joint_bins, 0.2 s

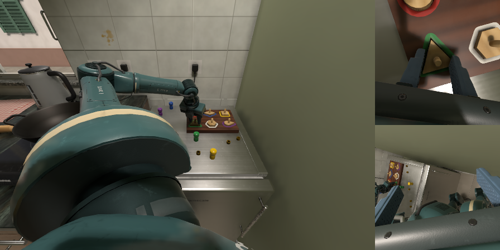R joints 31 132 44 97 -27 99 -126, 187 -237 580, 60 31 -74, -2 -92 -40, 110. L joints 46 97 -61 104 -104 60 47, 393 553 50, 29 18 -94, 54 -84 0, 38. Torso joints 379. Base. Head 60 38. Camera 72 75 469, 39 68 -62, 87 -50 0

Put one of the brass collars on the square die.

128 128 128 128 128 128 128 255 133 128 136 131 131 141 128 87 128 128 128 128 128 128
